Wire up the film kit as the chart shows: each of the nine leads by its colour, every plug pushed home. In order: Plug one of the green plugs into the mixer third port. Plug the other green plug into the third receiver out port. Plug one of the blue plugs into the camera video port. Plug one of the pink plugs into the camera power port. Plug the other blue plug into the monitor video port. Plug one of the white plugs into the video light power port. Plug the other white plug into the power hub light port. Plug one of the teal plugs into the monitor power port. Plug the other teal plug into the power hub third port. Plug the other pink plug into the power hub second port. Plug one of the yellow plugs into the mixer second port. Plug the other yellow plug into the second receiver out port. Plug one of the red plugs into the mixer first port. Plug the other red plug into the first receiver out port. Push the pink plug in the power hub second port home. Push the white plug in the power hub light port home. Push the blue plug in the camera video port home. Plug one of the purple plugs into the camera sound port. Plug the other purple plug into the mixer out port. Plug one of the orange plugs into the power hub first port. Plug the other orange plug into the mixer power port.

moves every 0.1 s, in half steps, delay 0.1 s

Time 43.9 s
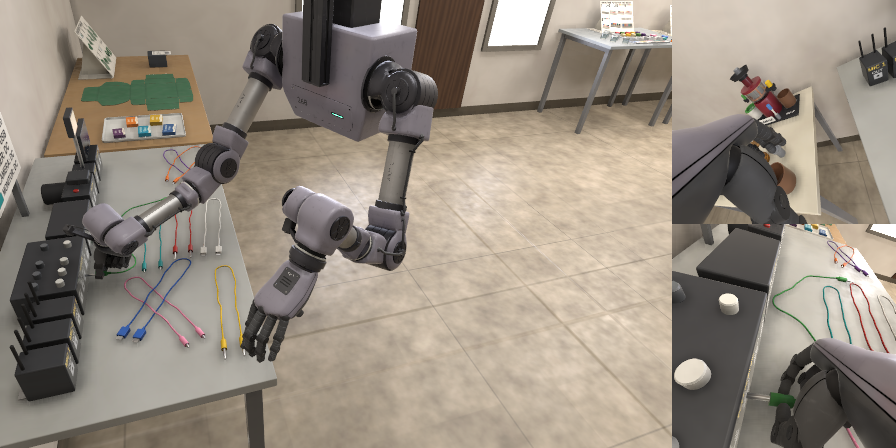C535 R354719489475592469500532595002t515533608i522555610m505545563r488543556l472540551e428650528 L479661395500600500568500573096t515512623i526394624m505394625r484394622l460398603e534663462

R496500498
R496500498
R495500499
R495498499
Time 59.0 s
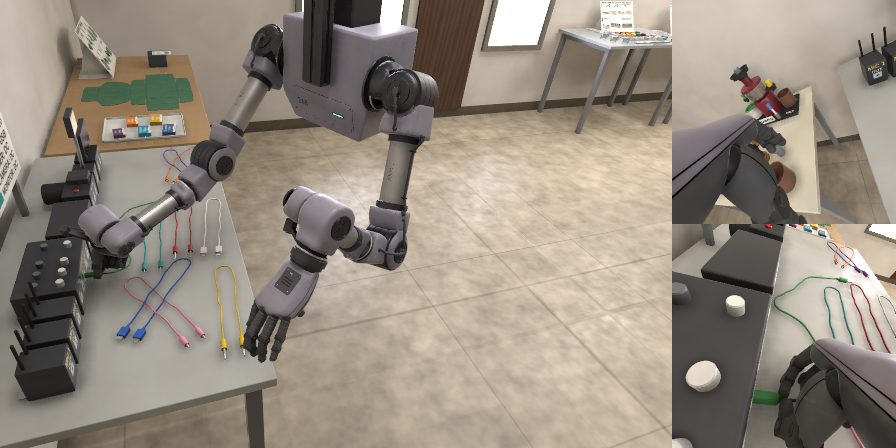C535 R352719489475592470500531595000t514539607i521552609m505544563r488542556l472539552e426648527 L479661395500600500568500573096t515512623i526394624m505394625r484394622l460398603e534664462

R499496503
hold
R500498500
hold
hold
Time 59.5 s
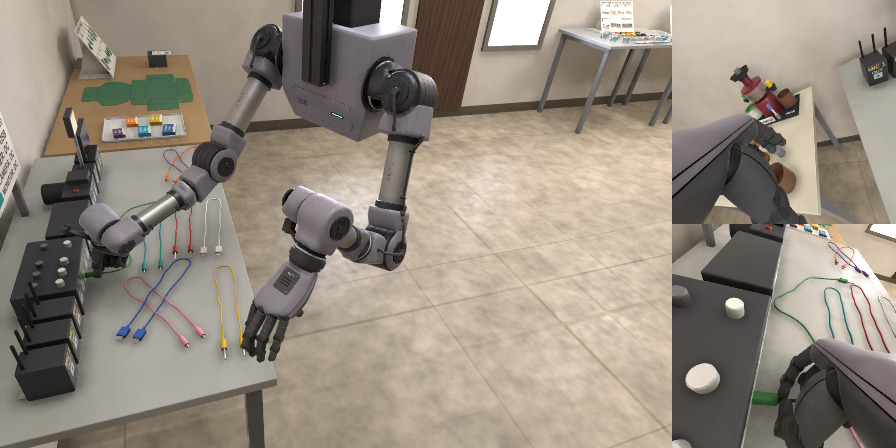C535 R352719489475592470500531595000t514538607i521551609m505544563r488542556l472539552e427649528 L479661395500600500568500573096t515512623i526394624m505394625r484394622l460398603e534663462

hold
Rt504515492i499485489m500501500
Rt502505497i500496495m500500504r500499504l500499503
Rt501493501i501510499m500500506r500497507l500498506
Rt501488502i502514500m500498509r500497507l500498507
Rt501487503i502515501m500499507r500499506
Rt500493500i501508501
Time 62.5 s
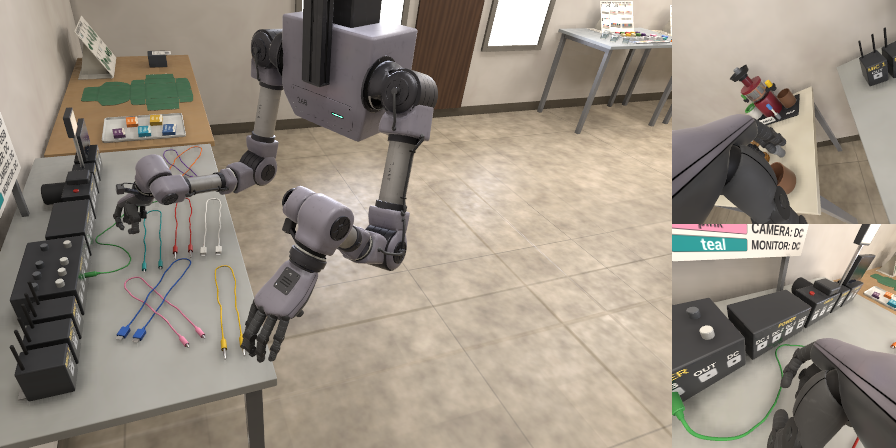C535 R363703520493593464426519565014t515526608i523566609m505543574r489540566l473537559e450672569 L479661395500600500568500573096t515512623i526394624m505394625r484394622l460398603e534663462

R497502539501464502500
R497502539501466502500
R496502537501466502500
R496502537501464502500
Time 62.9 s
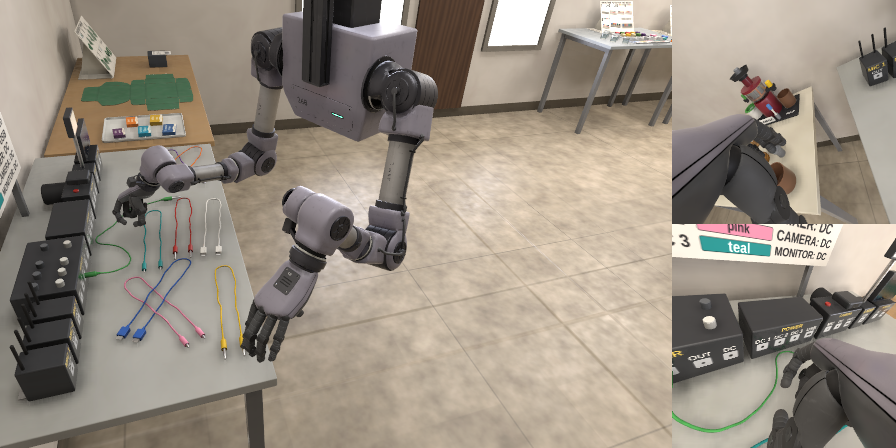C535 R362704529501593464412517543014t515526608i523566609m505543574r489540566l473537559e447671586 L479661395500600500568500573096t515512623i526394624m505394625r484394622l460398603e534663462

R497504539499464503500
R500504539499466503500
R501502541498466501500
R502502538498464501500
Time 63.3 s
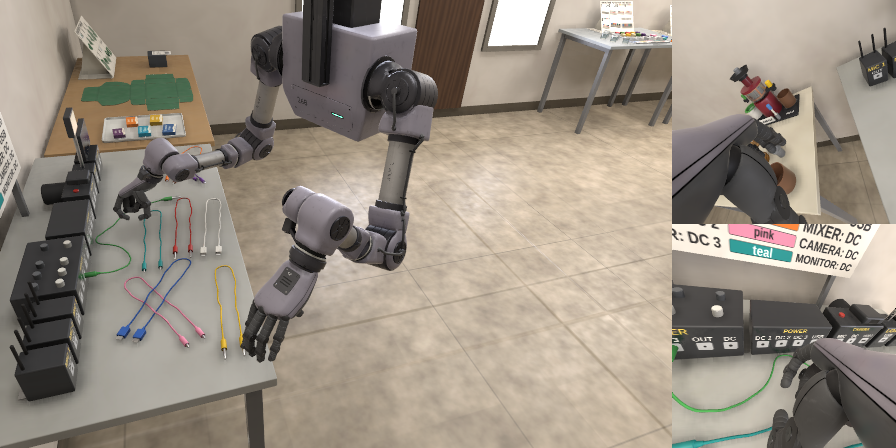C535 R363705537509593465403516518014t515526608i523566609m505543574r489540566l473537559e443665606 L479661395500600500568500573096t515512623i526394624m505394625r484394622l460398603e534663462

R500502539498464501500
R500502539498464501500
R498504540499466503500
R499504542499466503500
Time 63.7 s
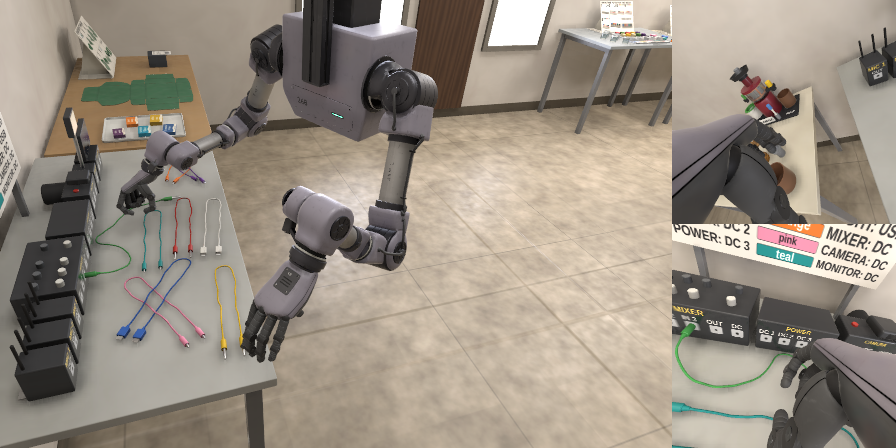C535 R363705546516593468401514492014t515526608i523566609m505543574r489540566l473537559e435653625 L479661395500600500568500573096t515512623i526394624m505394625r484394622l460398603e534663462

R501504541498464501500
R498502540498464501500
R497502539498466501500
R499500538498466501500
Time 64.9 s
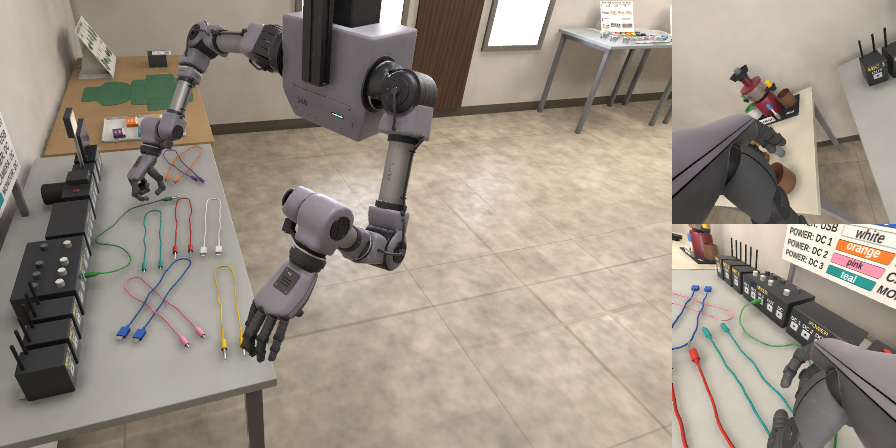C535 R364706570531594483432510428014t515526608i523566609m505543574r489540566l473537559e400597636 L479661395500600500568500573096t515512623i526394624m505394625r484394622l460398603e534663462

hold
hold
hold
R504504507502498499500
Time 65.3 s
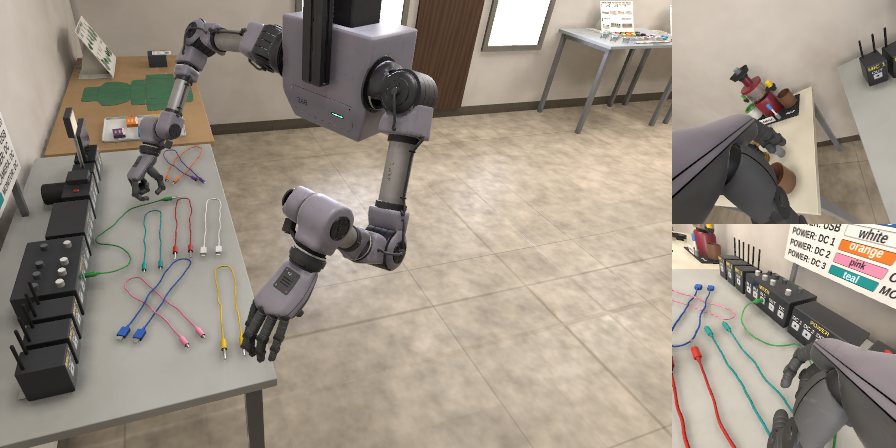C535 R364706569531594484432510428014t515526608i523566609m505543574r489540566l473537559e400597636 L479661395500600500568500573096t515512623i526394624m505394625r484394622l460398603e534663462

R509510516505496497500
R513516522509492495500
R516520528509486495500
R517520532509482495500
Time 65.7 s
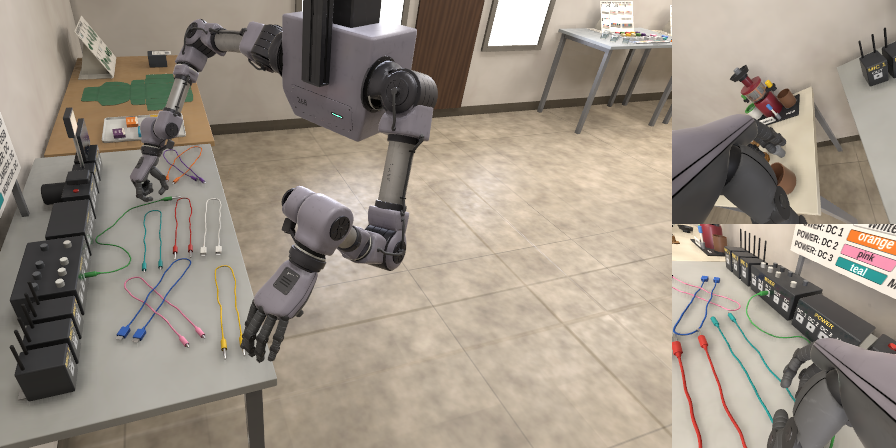C535 R367709574535593491437516424014t515526608i523566609m505543574r489540566l473537559e402599637 L479661395500600500568500573096t515512623i526394624m505394625r484394622l460398603e534663462

R513518534510478494500
R509514534510476497500
R506512534506474499500
R500510532502472499500
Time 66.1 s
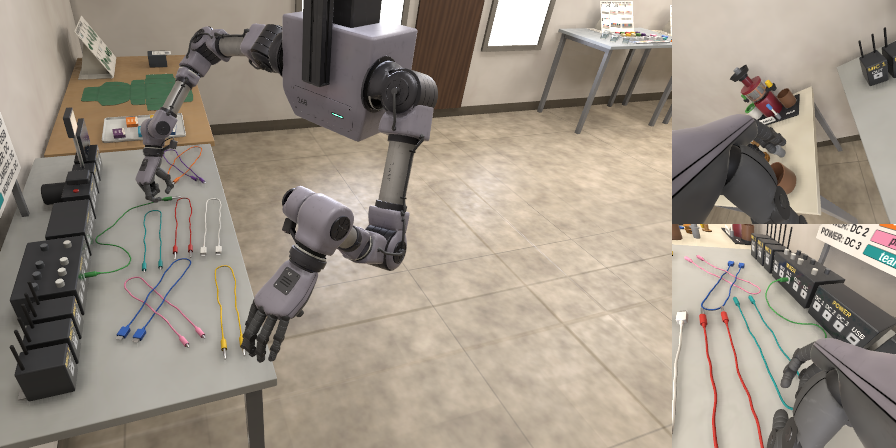C535 R369713582537593503452522415014t515526608i523566609m505543574r489540566l473537559e405604638 L479661395500600500568500573096t515512623i526394624m505394625r484394622l460398603e534663462

R497506530500472500500
R494502529498470501500
R488500528496470500500
R486500524493472500500
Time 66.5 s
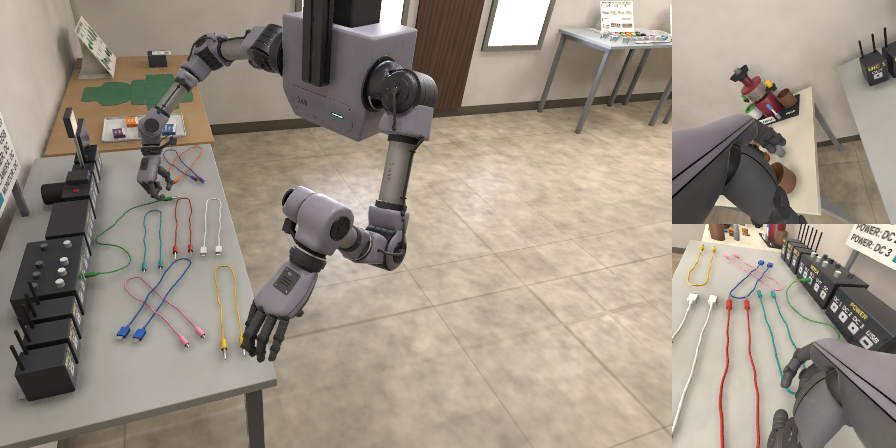C535 R368714588536593509469521407014t515526608i523566609m505543574r489540566l473537559e406608639 L479661395500600500568500573096t515512623i526394624m505394625r484394622l460398603e534663462

R487502521491472501500
R488502519489472502500
R491504517488474500500
R495504512486476496500
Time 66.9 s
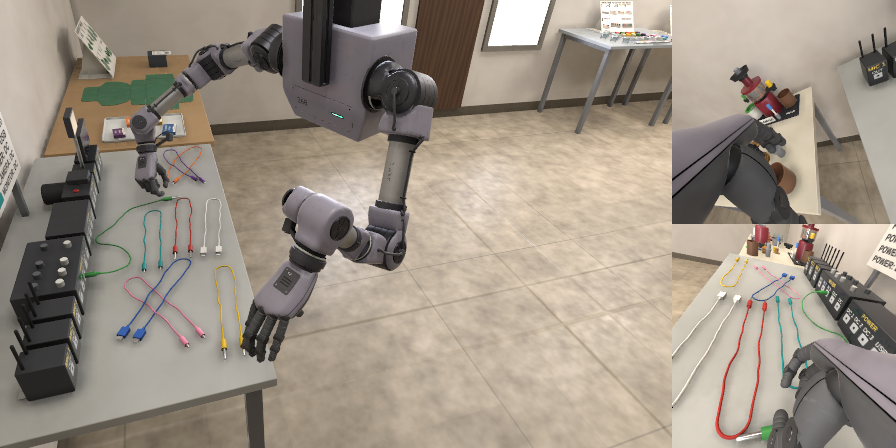C535 R365714593533594509491512401014t515526608i523566609m505543574r489540566l473537559e408618636 L479661395500600500568500573096t515512623i526394624m505394625r484394622l460398603e534663462

R501508509486476496500
R497518511492476498500
R494526513497478499500
R495526508500484500500
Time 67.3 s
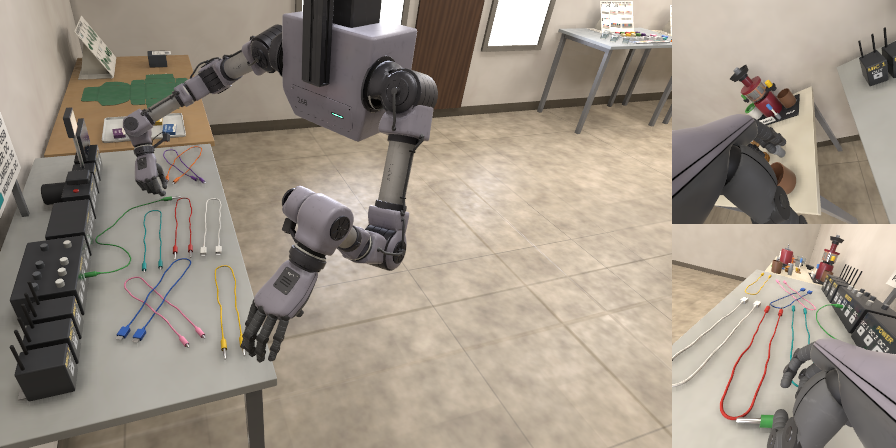C535 R364718595534594508509505400014t515526608i523566609m505543574r489540566l473537559e409629630 L479661395500600500568500573096t515512623i526394624m505394625r484394622l460398603e534664462

R499522505503488501500
hold
R498504501503498501500
R498500501
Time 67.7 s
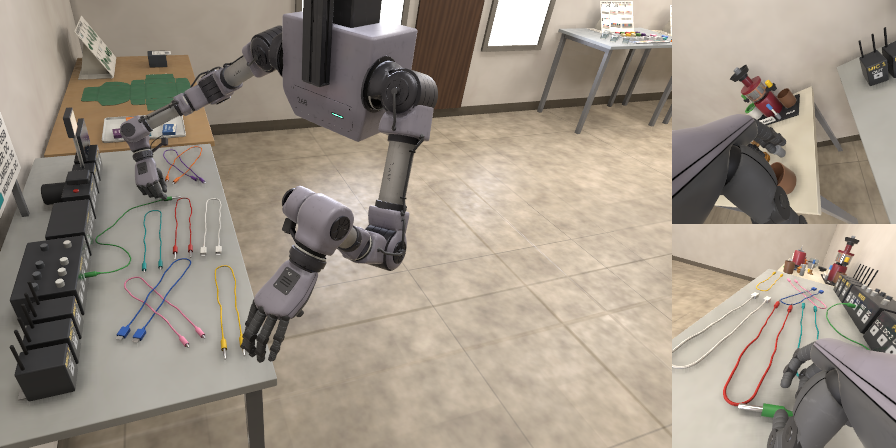C535 R364721596533594511514506401014t515526608i523566609m505543574r489540566l473537559e409633627 L479661395500600500568500573096t515512623i526394624m505394625r484394622l460398603e534663462

hold
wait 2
R501504502
R502508503
R502510503
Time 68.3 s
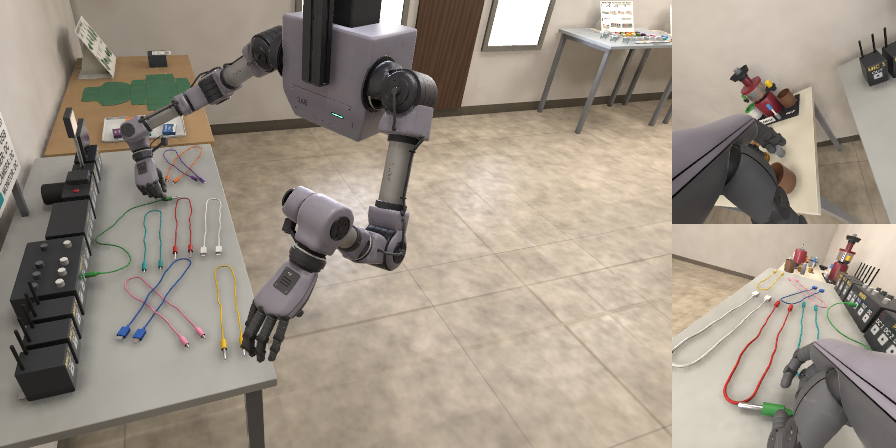C535 R364721596533594511514507401014t515526608i523566609m505543574r489540566l473537559e409634626 L479661395500600500568500573096t515512623i526394624m505394625r484394622l460398603e534663462

R499510503
R499510503
R501510502
R501512502
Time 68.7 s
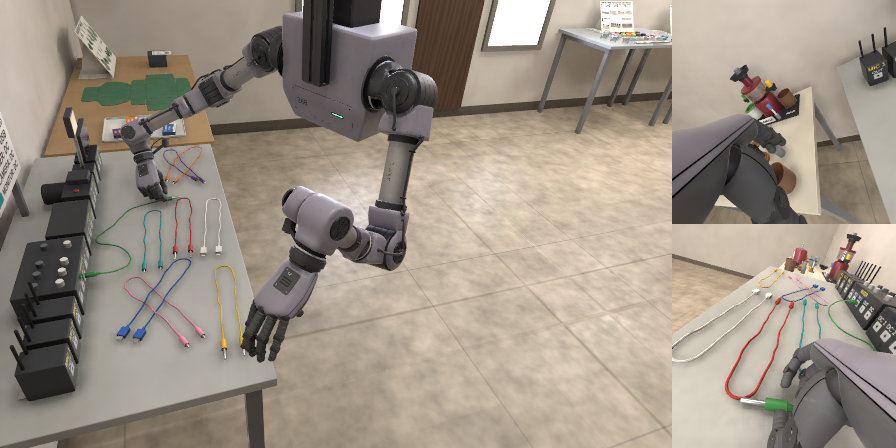C535 R364723597533594511514506401014t515526608i523566609m505543574r489540566l473537559e410636625 L479661395500600500568500573096t515512623i526394624m505394625r484394622l460398603e534663462

R501514502
R500512500500502500500
R500506500
R501504502500500500500
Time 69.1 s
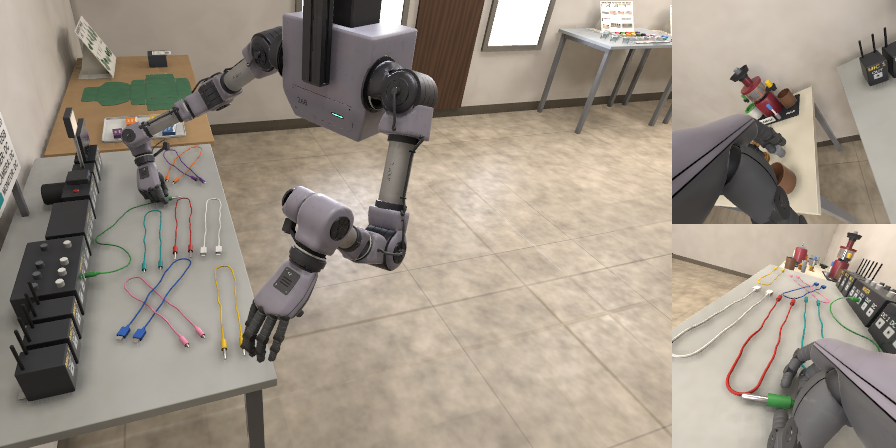C535 R365726597533594511513506401014t515526608i523566609m505543574r489540566l473537559e410637623 L479661395500600500568500573096t515512623i526394624m505394625r484394622l460398603e534663462

hold
R502502499
hold
R500504500
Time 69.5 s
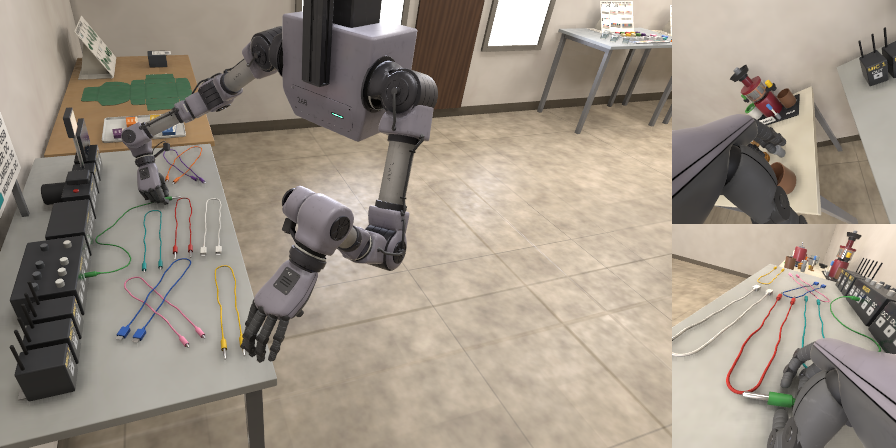C535 R365726597533594511514506401014t515526608i523566609m505543574r489540566l473537559e410638623 L479661395500600500568500573096t515512623i526394624m505394625r484394622l460398603e534663462

R500504500
R501504497
R500502500
hold
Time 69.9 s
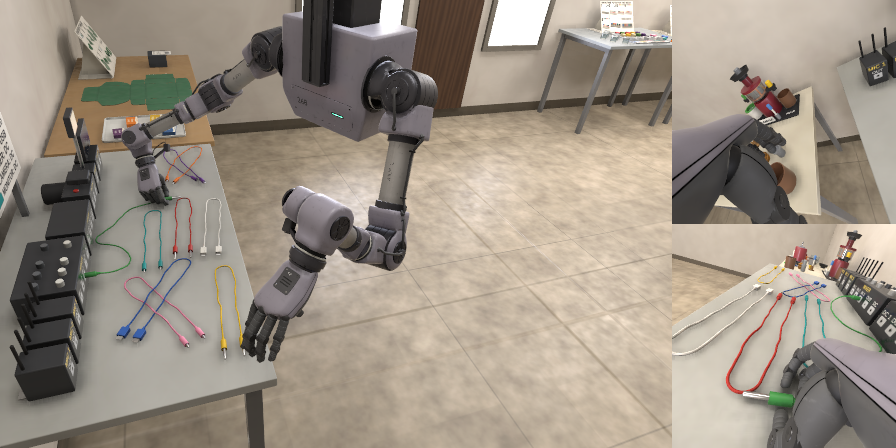C535 R365727597533594511514506401014t516526608i523566609m505543574r489540566l473537559e410638622 L479661395500600500568500573096t515512623i526394624m505394625r484394622l460398603e534663462

R501502502i500501500
hold
R503504501
Ri500500501
R500500500
R502500499
hold
Ri500501501
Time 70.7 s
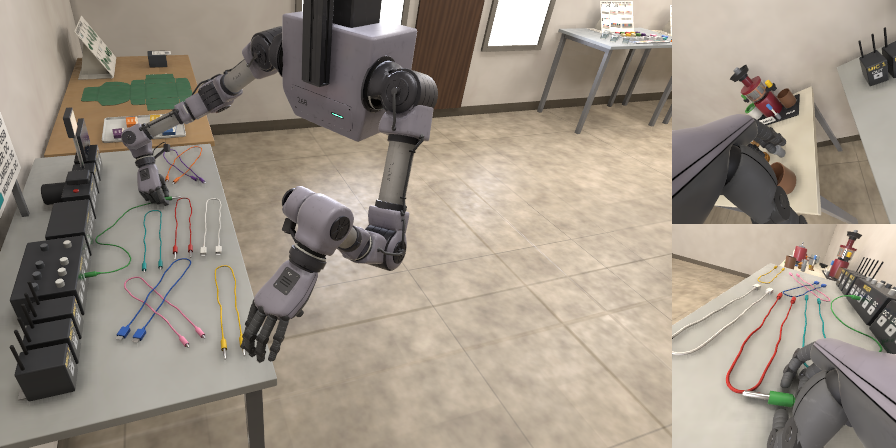C535 R365727597533594511514506401014t516526608i523566609m505543574r489540566l473537559e410638622 L479661395500600500568500573096t515512623i526394624m505394625r484394622l460398603e534664462

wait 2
Rt500501500i500499500
Rt500505500i500495500
hold
R501502502i500495500
Ri500495500
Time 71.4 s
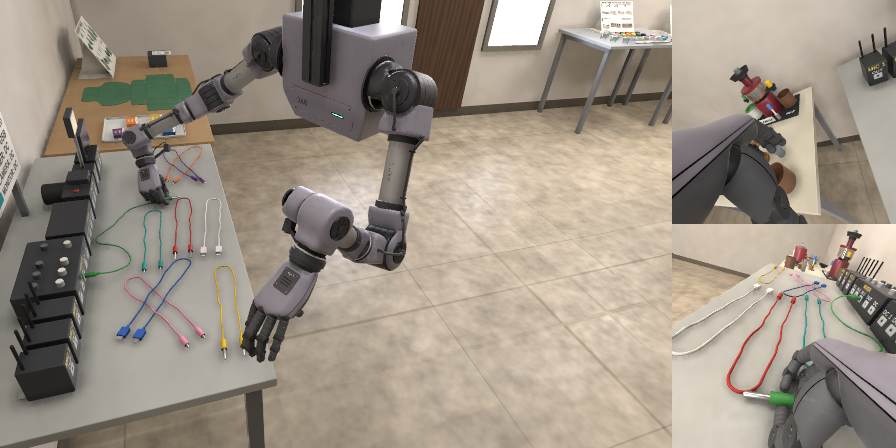C535 R365727597533594511513506401007t516530608i522561609m505543574r489540566l473537559e410638622 L479661395500600500568500573096t515512623i526394624m505394625r484394622l460398603e534663462

Rt500501500i500495500
Rt500502500i500495500
Rt500503500i500495500
Rt499500500i500499500
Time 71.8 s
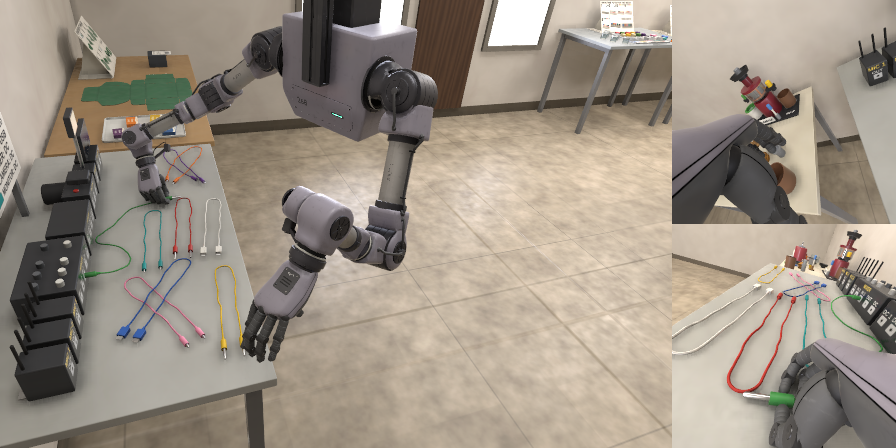C535 R365727597533594511513506401003t516531608i522556610m505543574r489540566l473537559e410638622 L479661395500600500568500573096t515512623i526394624m505394625r484394622l460398603e534663462

Rt500503499i500498498m500500498r500501498l500501499
Ri500497497m500500497r500500497l500500497
Rt500505499i499495498m500500497r500500497
Rt500504499i500496499m500500497r500500497l500500498
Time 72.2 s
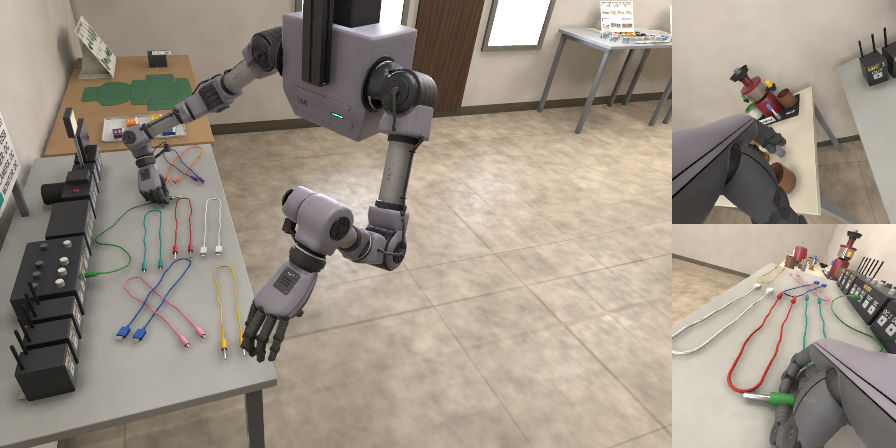C535 R365727598533594511513506401003t516532608i522556609m505543571r489540563l473537557e410638622 L479661395500600500568500573096t515512623i526394624m505394625r484394622l460398603e534663462

Rm500500497r500500497l500500498
Rm500500497r500500497l500500498
Rm500500497r500500497l500500498
Rm500500497r500501498l500501498
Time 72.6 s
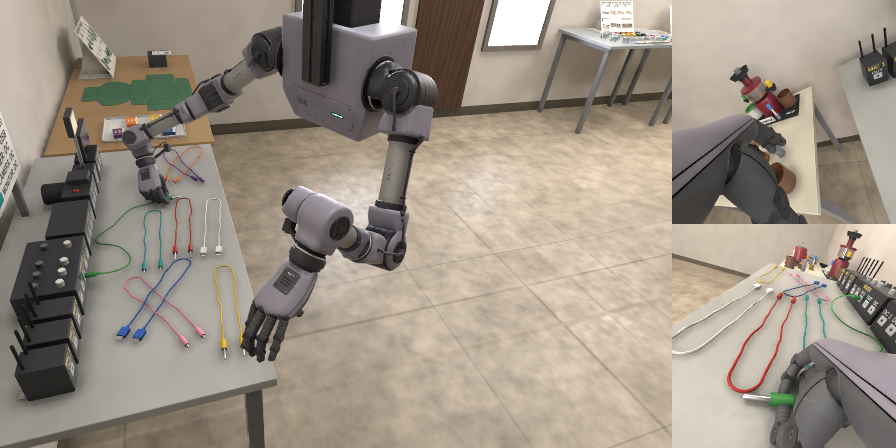C535 R365727598533594511513506401002t516532608i522556609m505543567r489540559l473537554e410638622 L479661395500600500568500573096t515512623i526394624m505394625r484394622l460398603e534663462

R500500500t501506498i500495497m500501498
R499494498t501511496i499490494r500501500l500501499
R501488497t502516493i499486491m500501499r500501499l500501499
R500482500t502512495i499489494m500501498
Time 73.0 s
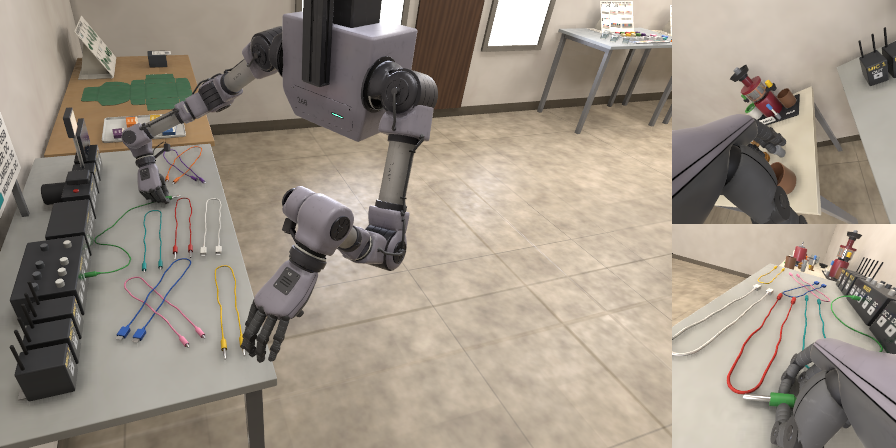C535 R365726597533594511513506401001t514533608i522555609m505544565r488541558l473539553e410637623 L479661395500600500568500573096t515512623i526394624m505394625r484394622l460398603e534663462

R501482502t502508497i499493496r500501498l500501498
R501482502t503507497r500501498
R502484499m500500499l500501499
R500488500
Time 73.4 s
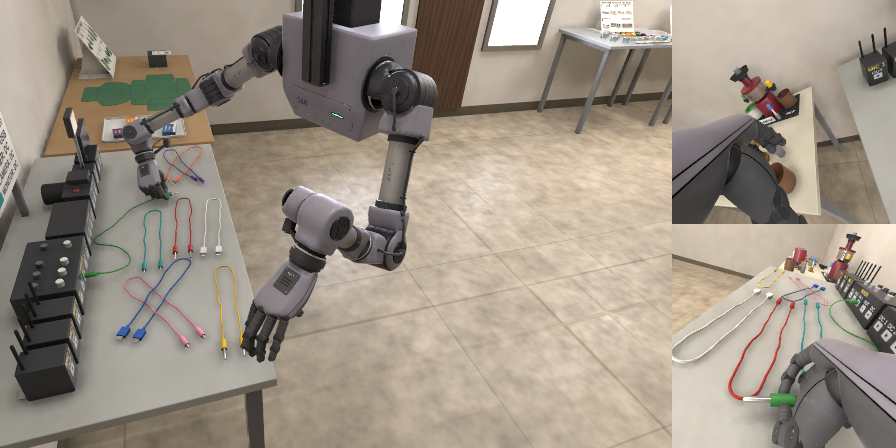C535 R365722597533594511514507401002t514533608i522555609m505545563r488543556l472540551e410633627 L479661395500600500568500573096t515512623i526394624m505394625r484394622l460398603e534663462

hold
hold
hold
R499488498498504501500
R500474496499508503500
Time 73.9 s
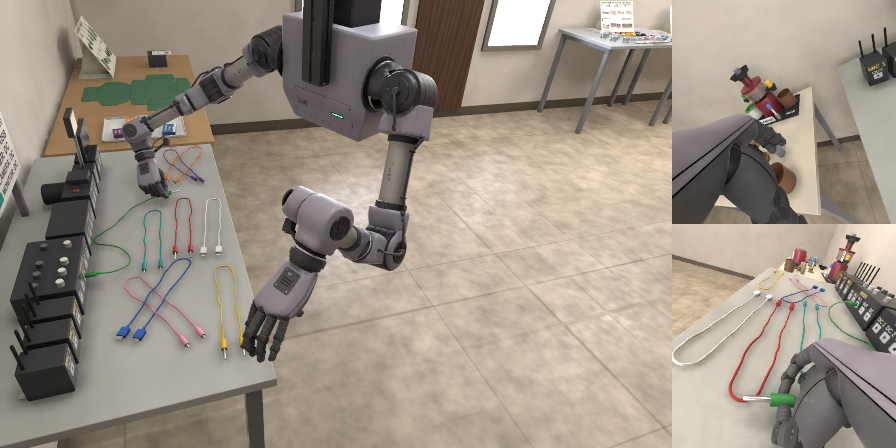C535 R365721597533594510513506401002t515533608i522555609m505545563r488543556l472540551e410632628 L479661395500600500568500573096t515512623i526394624m505394625r484394622l460398603e534663462

R496456493499512503500
R495446487500516500500
R493452476500520493500t503509496i499492495
R492466467502522487500t503511495i499490494
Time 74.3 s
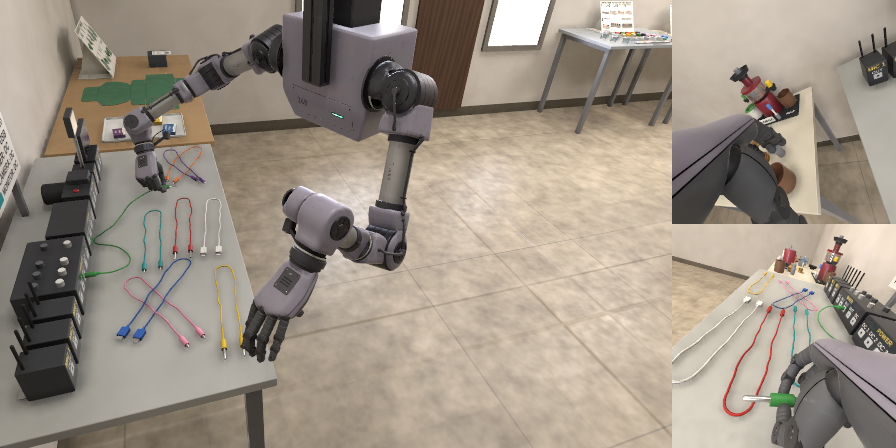C535 R364712595533594507503507400002t515533608i522555609m505545563r488543556l472540551e407618635 L479661395500600500568500573096t515512623i526394624m505394625r484394622l460398603e534663462

R490482464507522484500t503510496i499491495
R487490466512524486500t503508497i500492496
R488494468516524488500
R491496468518522492500
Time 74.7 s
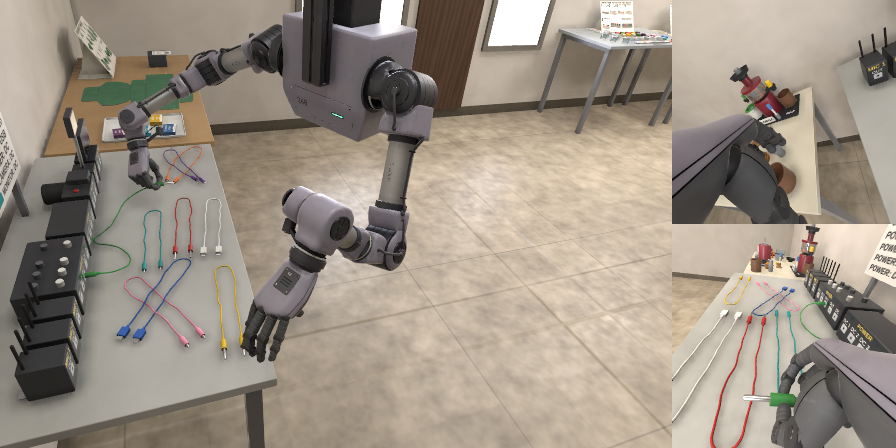C535 R363708587544589507487514402002t515533608i522555609m505545563r488543556l472540551e406621633 L479661395500600500568500573096t515512623i526394624m505394625r484394622l460398603e534663462

R491498468520524495500
R492498470520524498500
R490496471517524502500
R488496472516526504500
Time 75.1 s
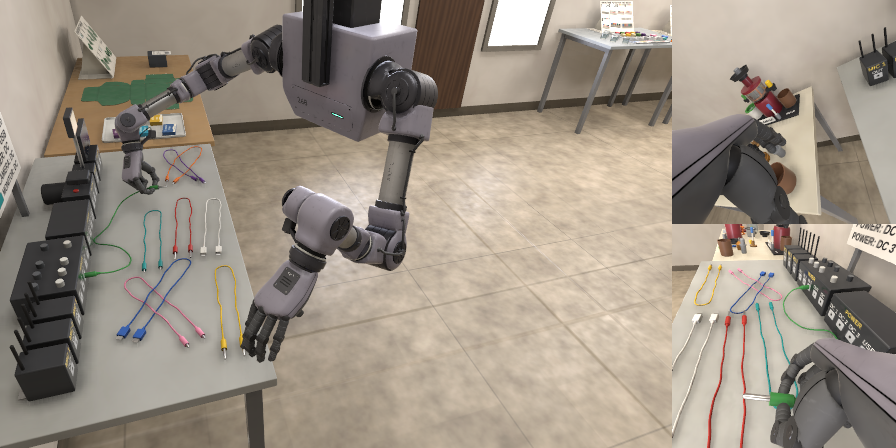C535 R361707581549586511471529409002t516533608i522555610m505545563r488543556l472540551e407623632 L479661395500600500568500573096t515512623i526394624m505394625r484394622l460398603e534663462

R489500474515528505500
R490500476513528506500
R490500476512528509500
R490498476511528510500t502509496i499491494
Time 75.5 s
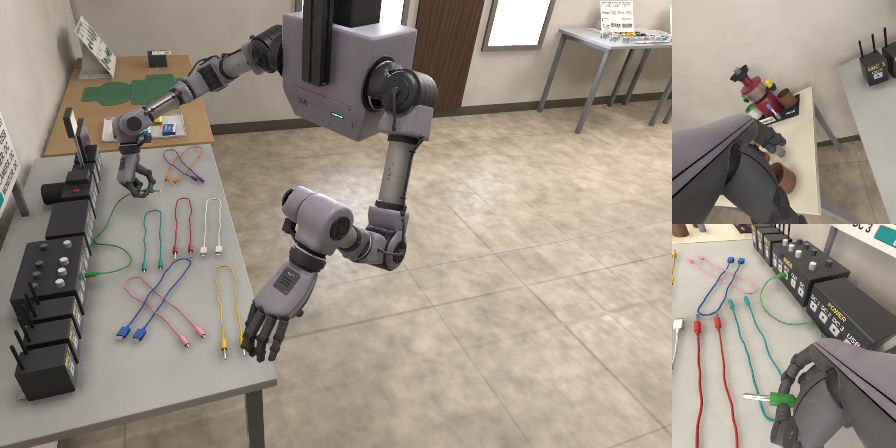C535 R358706575548587511451536421002t516533608i522555610m505545563r488543556l472540551e408625632 L479661395500600500568500573096t515512623i526394624m505394625r484394622l460398603e534663462

R494500478506528510500t502511495i499490493
R496500477504528511500t503513494i499488492
R496498477504528511500t503512495i499489493
R495498475503530512500t503509497i499492496m500500499
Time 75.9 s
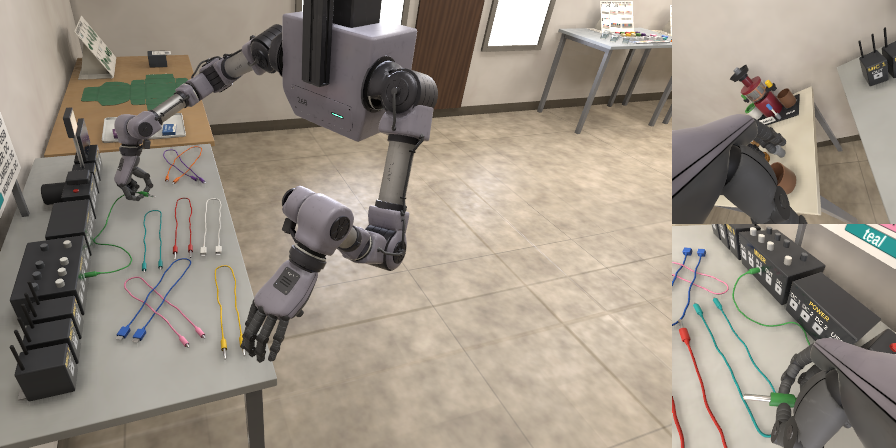C535 R357706570543590506433536435001t515533607i522555609m505545563r488543556l472540551e411626634 L479661395500600500568500573096t515512623i526394624m505394625r484394622l460398603e534663462

R494498478500530512500t503510496i499490494
R496500481498528513500t503513495i499488493
R496500481498528513500t503512495i499489493
R500500479495528512500t503509496i500492495l500500499
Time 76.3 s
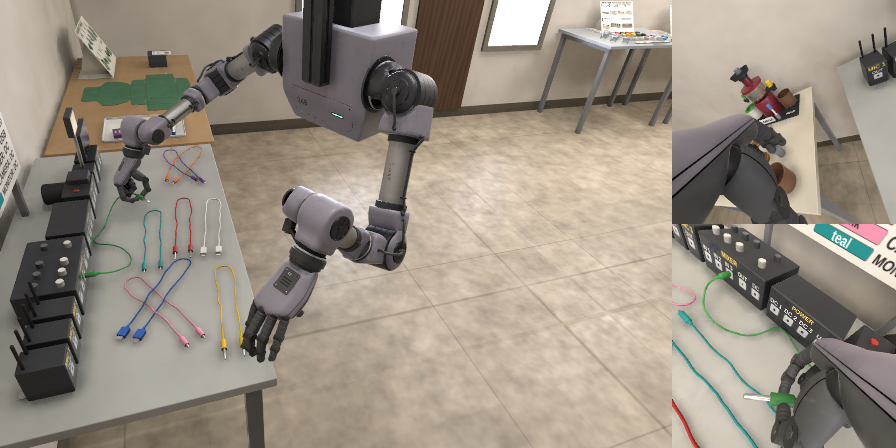C535 R355706565534594497418529451001t515533608i522555609m505545562r488543556l472540551e415630635 L479661395500600500568500573096t515512623i526394624m505394625r484394622l460398603e534663462

R498498480494528513500t503510496i499490494
R496498481494528513500t503507497i500492496
R497498479493528511500t502509497i499491495
R497498476490528511500t502508497i499492495
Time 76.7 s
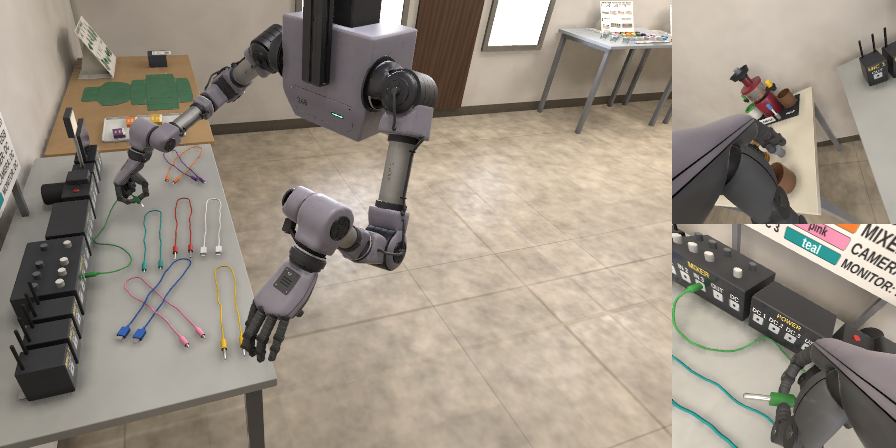C535 R354706561524596487407519469002t516533608i522555609m505545562r488543556l472540550e421636634 L479661395500600500568500573096t515512623i526394624m505394625r484394622l460398603e534663462

R500500479488528512500l500500501
R501500481487528510500m500500501
R501502481488526507500t503510495i499490494
R501502478486526508500t502508496i499492495
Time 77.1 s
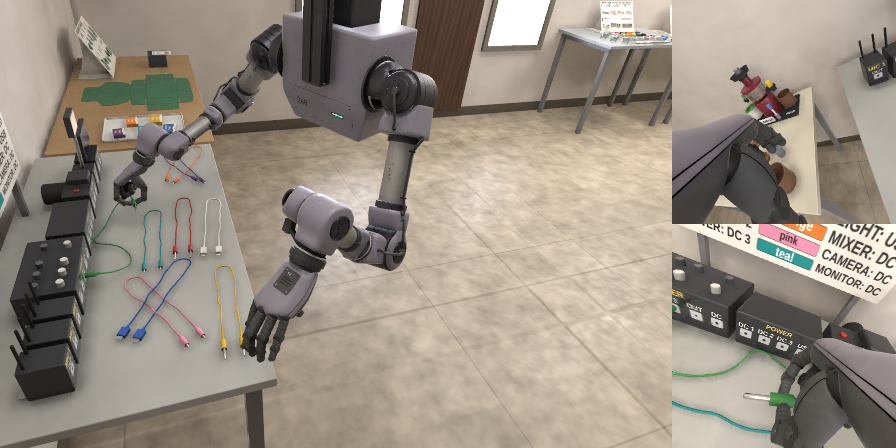C535 R354705556513596474401511488002t515533608i522555609m505545562r488543556l472540551e428645630 L479661395500600500568500573096t515512623i526394624m505394625r484394622l460398603e534663462

R501502478485526506500
R503502477484526505500
R502500476484528505500t503508497
R501500474486528504500
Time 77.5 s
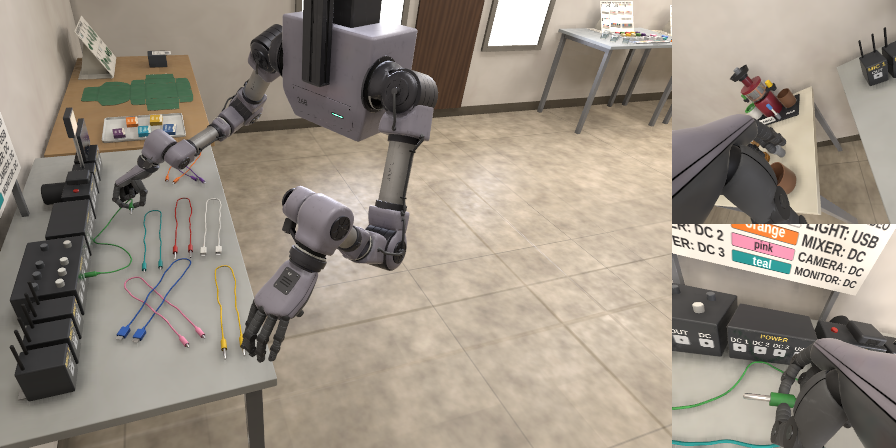C535 R353706550503593462400506507002t515533608i522555609m505545563r488543556l472540551e435653625 L479661395500600500568500573096t515512623i526394624m505394625r484394622l460398603e534664462

R503502473487528501500
R504502475487528501500
R502502476488528503500
R500500477489528502500
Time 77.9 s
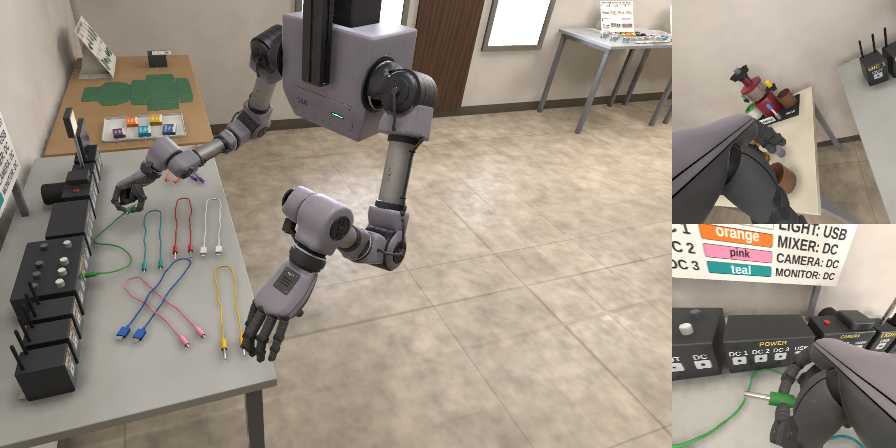C535 R354706545493588453404507527002t516533608i522555609m505545563r488543556l472540551e442661615 L479661395500600500568500573096t515512623i526394624m505394625r484394622l460398603e534663462

R502500476490530499500
R504500479490530499500
R504500479491530501500
R504500479493530500500
